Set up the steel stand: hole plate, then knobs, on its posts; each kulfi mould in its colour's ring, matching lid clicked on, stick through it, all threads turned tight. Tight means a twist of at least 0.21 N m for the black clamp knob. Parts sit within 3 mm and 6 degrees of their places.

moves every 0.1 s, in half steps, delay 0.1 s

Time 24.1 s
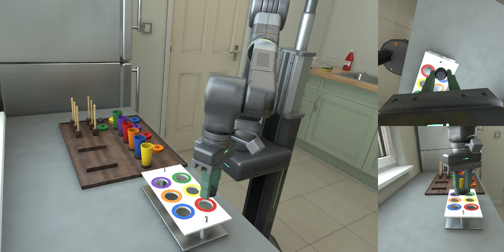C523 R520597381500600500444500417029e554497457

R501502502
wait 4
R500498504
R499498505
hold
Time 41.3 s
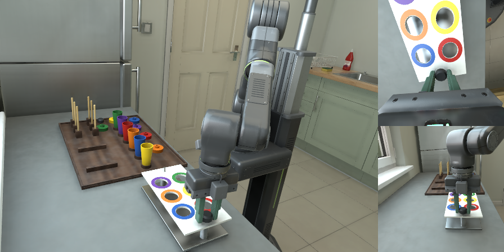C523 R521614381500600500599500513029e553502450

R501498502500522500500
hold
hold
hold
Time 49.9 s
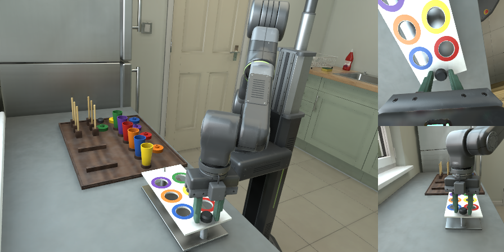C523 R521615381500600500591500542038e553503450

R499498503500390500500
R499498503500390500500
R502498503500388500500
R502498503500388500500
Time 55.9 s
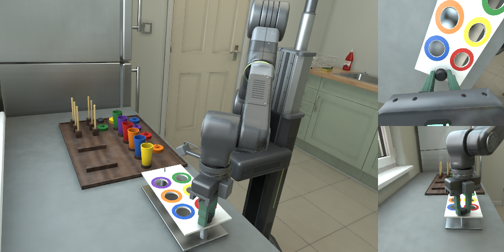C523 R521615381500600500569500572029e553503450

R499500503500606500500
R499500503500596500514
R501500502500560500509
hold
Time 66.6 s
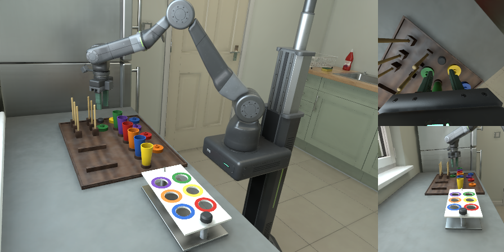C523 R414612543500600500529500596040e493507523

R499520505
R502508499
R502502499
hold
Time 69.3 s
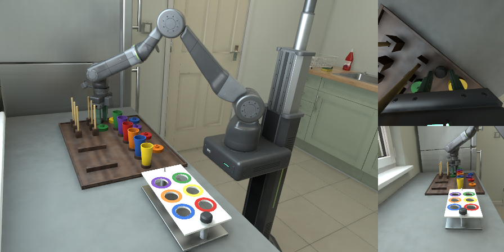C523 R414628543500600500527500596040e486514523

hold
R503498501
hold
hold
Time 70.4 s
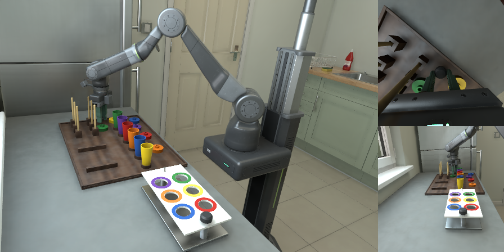C523 R414624543500600500526500596029e489511523

R521414473500492500500
R537414452500484500500
R552430434500476500500
R560448422500470500500
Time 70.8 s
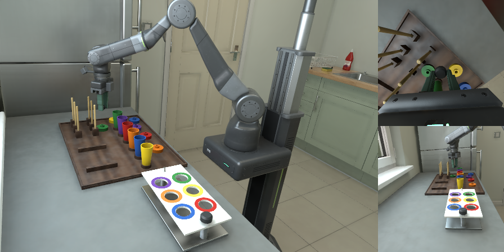C523 R421605533500600500515500599029e500500518

R564462415500468500500
R566470412500468500500
R568478411499468498500
R569484410499466498500
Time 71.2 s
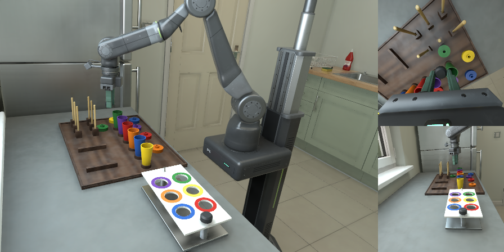C523 R432599517499600500494500600029e514491510

R567488409500466500500
R567490409500466500500
R569490410499466498500
R569490410499468498500
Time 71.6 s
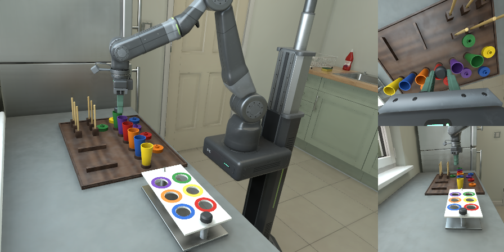C523 R447596497500600501469499595029e525486504

R568490411500468500500
R568492411498466501500
R568492411497466499500
R568490411499466498500
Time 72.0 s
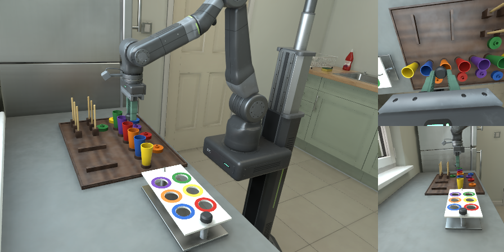C523 R461595477499600500446499584029e536483499

R568490411499466498500
R568492411499468498500
R568492411500468500500
R568492411500466500500
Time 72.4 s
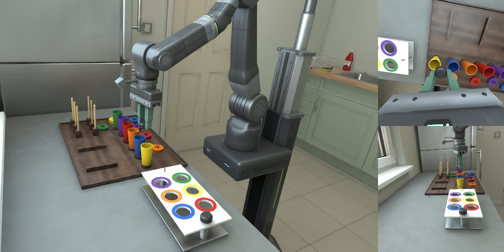C523 R476593458500600501427500568029e543482495

R565496414497468499500
R558502418497470499500
R547510435499476498500
R536518451499482498500
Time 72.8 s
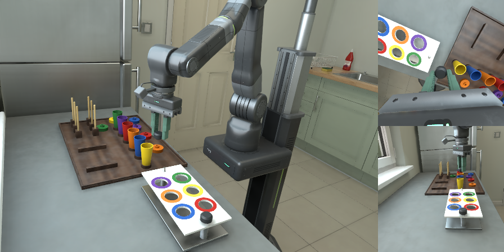C523 R489593439499600500413499549029e547483489

R520522472499488498500
R510518489
R503510498
R501502502498500501500
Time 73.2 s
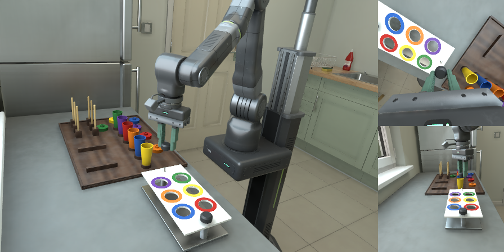C523 R493597434500600500410500543029e546484486

hold
hold
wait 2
R499500503
hold
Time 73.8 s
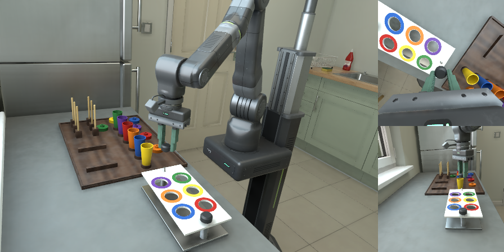C523 R493597434500600500410500543029e546484486

hold
R499498503
hold
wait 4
R501508502
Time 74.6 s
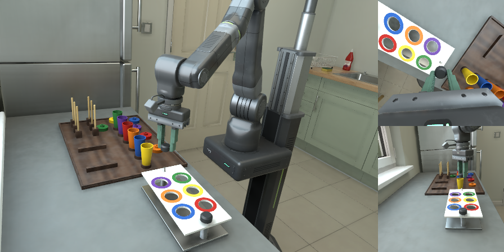C523 R492597434500600500410500543029e546484486

R501518502
R501532502
R502544503
R502546503
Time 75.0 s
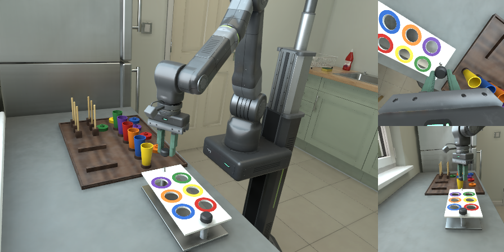C523 R492604434500600500410500543029e544485482

R501538502
R501526502
R501516502
hold
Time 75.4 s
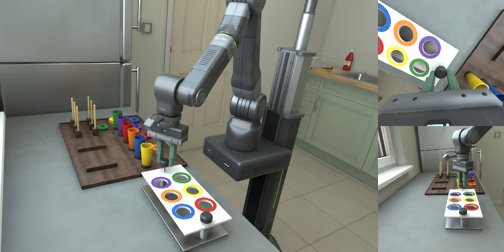C523 R492611434500600500410500543029e542487479

hold
hold
R501500502
R501506502
R502508503
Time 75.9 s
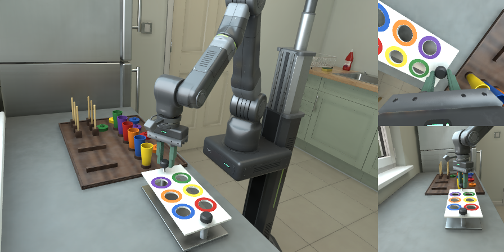C523 R492612434500600500410500543029e541488479

R502508503
R501508502
R501510502
R501508502
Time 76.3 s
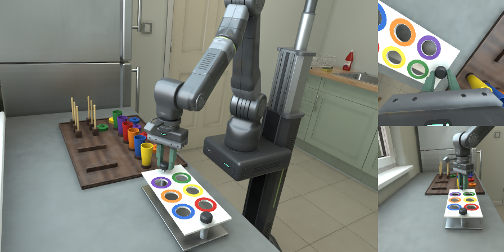C523 R492614434500600500410500543029e541488477

R501498502
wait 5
R501498502500500500515
R502498503500500500509
hold
hold
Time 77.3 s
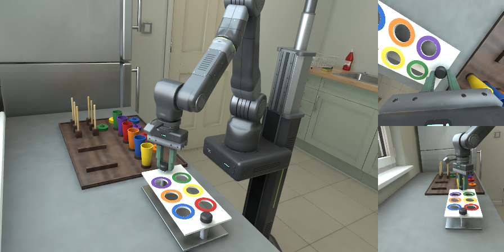C523 R493614434500600500410500543038e541488477

hold
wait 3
R499500494
R496498489500494500500
R496498493500464500500
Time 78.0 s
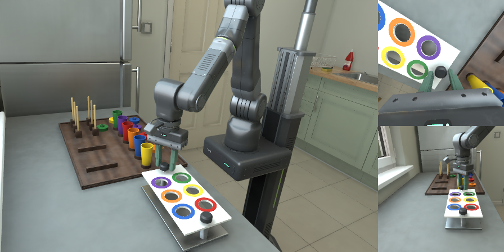C523 R492614434500600500410500543038e540489477

R500500500500430500500
R502500503500406500500
R501498502500394500500
R501498502500390500500
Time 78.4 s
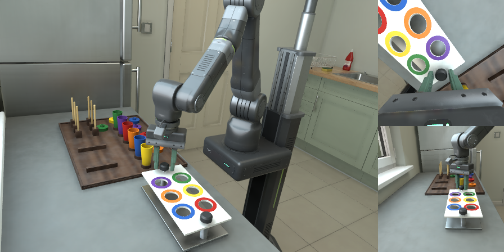C523 R492614433500600500402500478038e540489476

R501498502500390500500
R501500502500388500500
R501500502500388500500
R501498502500388500500
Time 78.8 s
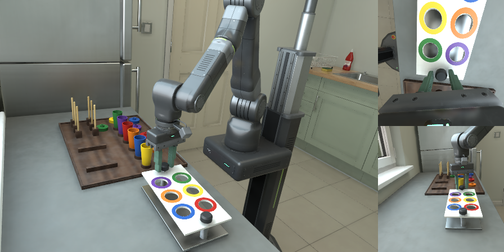C523 R492614433500600500442500419038e540489476

R501498502498388501500
R501498502498390501500
R502498503500392500500
R501498502500400500500
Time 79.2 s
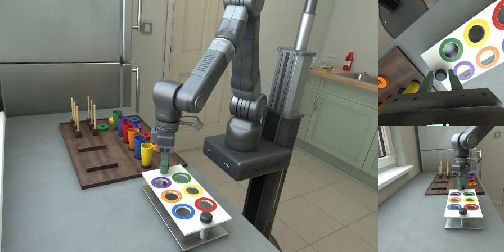C523 R492614433500600500521500402038e540489476

R501500502500414500500
R499500503500448500500
hold
R501498502
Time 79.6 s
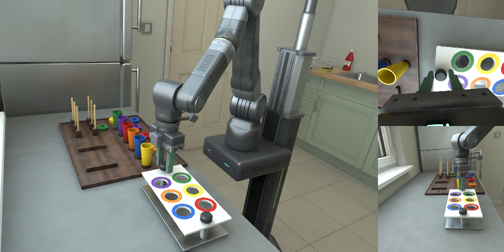C523 R492614433500600500566500425038e540489476

R501498502500500500462
hold
hold
hold
hold
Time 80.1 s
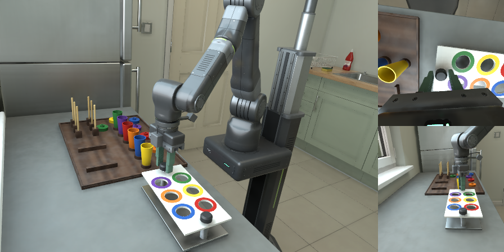C523 R492614433500600500566500425031e540489476

hold
R501498502500508500500
R501498502500542500500
R501498502498578501500
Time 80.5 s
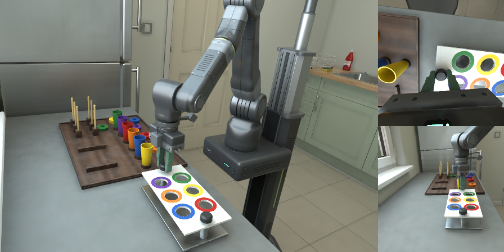C523 R492614433500600500561500421029e540489476

R501498502498600501500
R501498502500608500500
R501498502500612500500
R501500502500612500500
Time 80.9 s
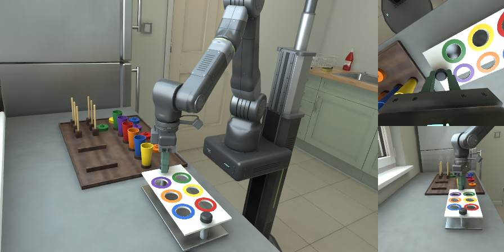C523 R492614433500600500491500400029e540489476

R501500502500612500500
R501500502500612500500
R501500502500612500500
R501500502500610500500
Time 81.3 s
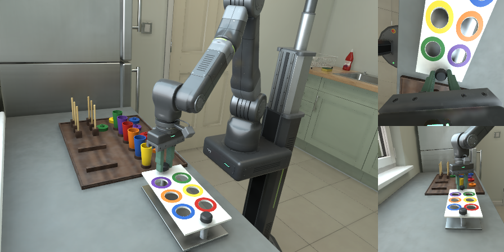C523 R492614433500600500420500440029e540489476

R501500502500610500500
R501500502500612500500
R501500502500612500500
R501500502500612500500
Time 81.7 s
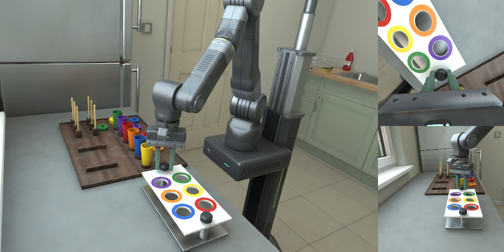C523 R492614433500600500402500519029e540489476

R501500502500612500500
R501500502500612500500
R501500502500612500500
R501500502500612500500
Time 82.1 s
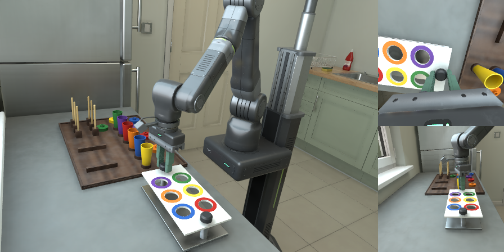C523 R492614433500600500458500591029e540489476

R501500502500612500500
R501500502500610500500
R501500502500610500500
R501500502500612500500
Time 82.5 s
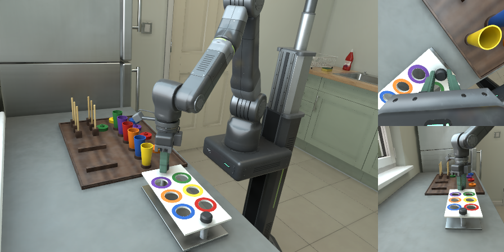C523 R492614433500600500529500596029e540489476

R501500502500612500500
R501500502500612500500
R501500502500612500500
R501500502500610500500
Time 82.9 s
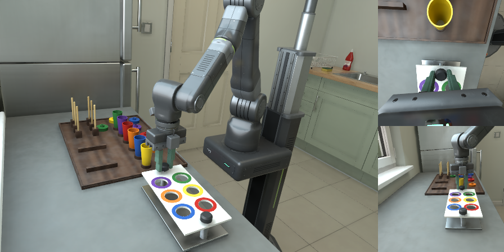C523 R492614433500600500594500533029e540489476

R501500502500606500500
R501500502500596500514
R501500502500558500509
R501500502500520500500
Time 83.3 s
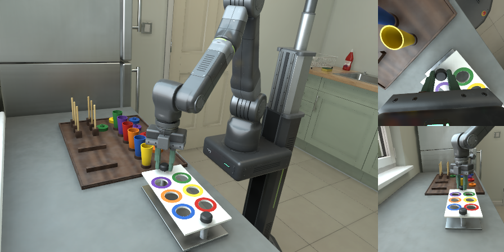C523 R492614433500600500596500471029e540489476

hold
hold
R501498502500500500500
hold
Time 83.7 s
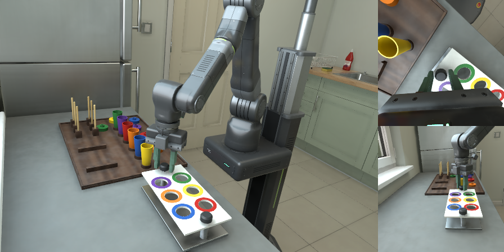C523 R492614433500600500595500468038e540489476

hold
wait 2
R501498502500458500500
R501498502500416500500
R501498502500398500500
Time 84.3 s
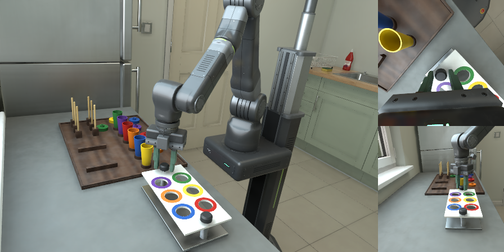C523 R492614433500600500600500498038e540489476

R502498503500392500500
R502500503500388500500
R501500502500388500500
R501498502500388500500
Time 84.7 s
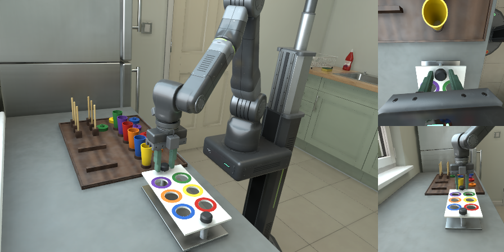C523 R492614433500600500570500572038e540489476

R501498502500390500500
R501498502500390500500
R501500502500388500500
R501498502500388500500
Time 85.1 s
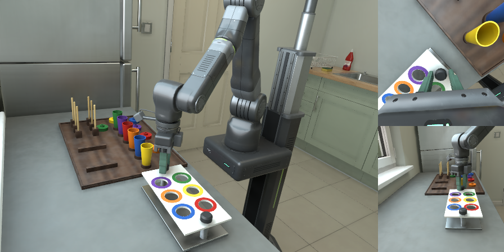C523 R492614433500600500494500600038e540489476

R501498502500388500500
R501498502500388500500
R501500502500390500500
R501500502500390500500
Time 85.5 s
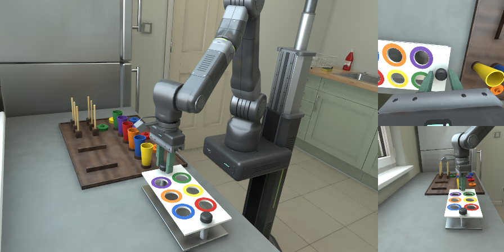C523 R492614433500600500416500554038e540489476

R499498503500388500500
R499498503500388500500
R501498502500388500500
R501500502501388502500
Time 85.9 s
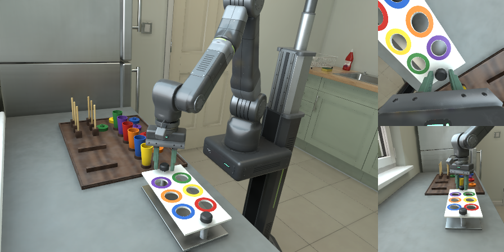C523 R492614433500600500404500473038e540489476

R501500502501388502500
R501498502500390500500
R501498502500390500500
R501498502500388500500
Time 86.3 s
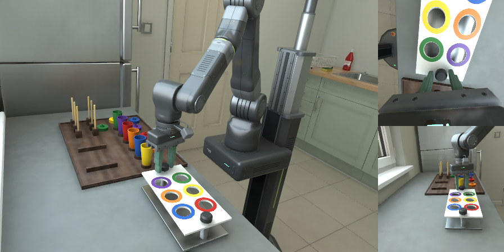C523 R492614433500600500446500416038e540489476

R501498502500388500500
R501498502500388500500
R501500502500390500500
R501500502500394500500
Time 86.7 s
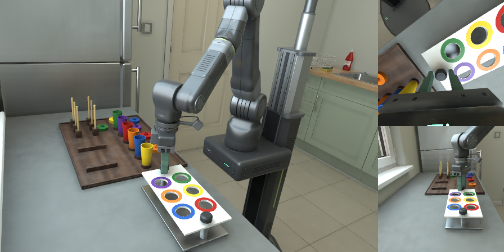C523 R492614433500600500536500407038e540489476

R501498502500406500500
R501498502500442500500
R501498502500478500500
hold
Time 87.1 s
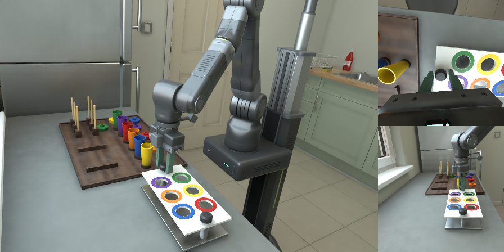C523 R492614433500600500566500425038e540489476

R501498502500500500462
hold
hold
hold
hold
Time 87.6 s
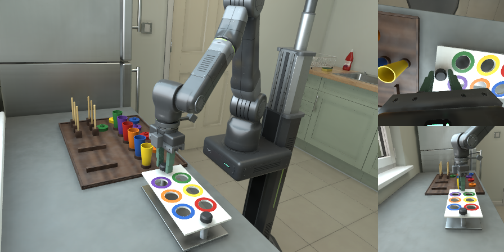C523 R492614433500600501566500425029e540489476

hold
R501500502498508501500
R501500502498542501500
R501500502500580500500
R501500502500600500500
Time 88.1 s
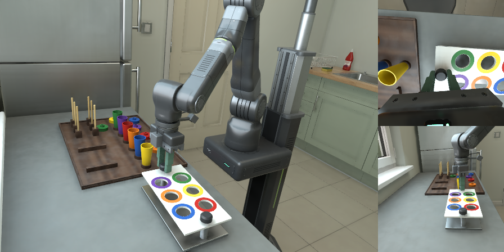C523 R492614433500600500549500413029e540489476

R501500502498608501500
R501500502500612500500
R501500502500612500500
R501500502498612501500
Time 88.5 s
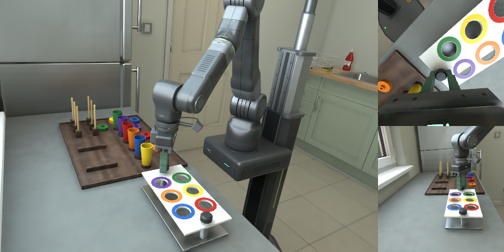C523 R492614433500600500470500404029e540489476

R501500502498612501500
R501500502498612501500
R501500502500610500500
R501500502500610500500
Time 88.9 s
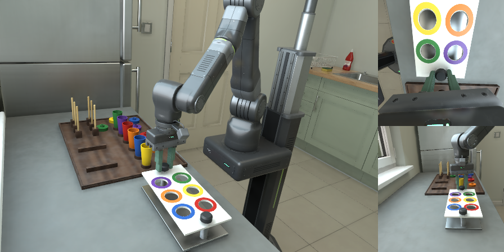C523 R492614433500600500409500458029e540489476

R501500502498612501500
R501500502498612501500
R501500502500612500500
R501500502500612500500
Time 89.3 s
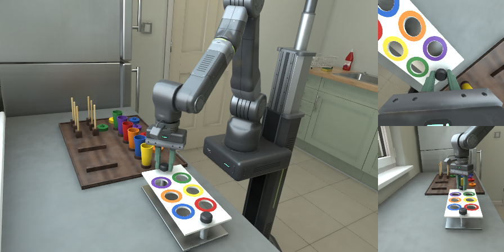C523 R492614433500600500408500539029e540489476

R501500502500612500500
R501500502500612500500
R501500502500612500500
R501500502500612500500
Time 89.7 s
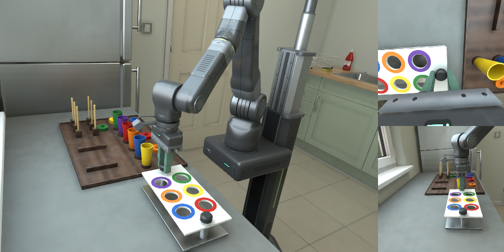C523 R492614433500600500467500595029e540489476

R501500502500610500500
R501500502500610500500
R501500502500612500500
R501500502500612500500
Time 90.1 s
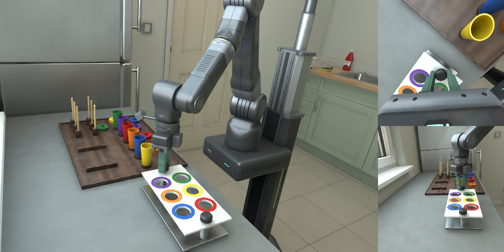C523 R492614433500600500548500588029e540489476

R501500502500612500500
R501500502500612500500
R501500502500610500500
R501500502500606500500
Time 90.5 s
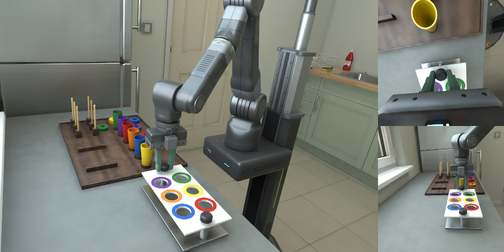C523 R492614433500600500597500523029e540489476

R501500502500596500514
R501500502500558500509
R501500502500520500500
hold
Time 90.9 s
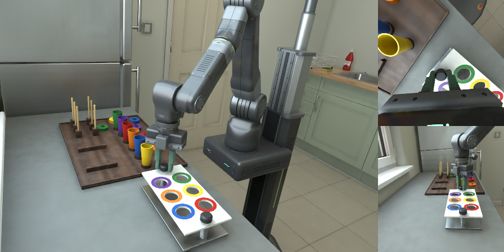C523 R492614433500600500595500469029e540489476

hold
R501498502500500500500
hold
hold
R501498502500458500500
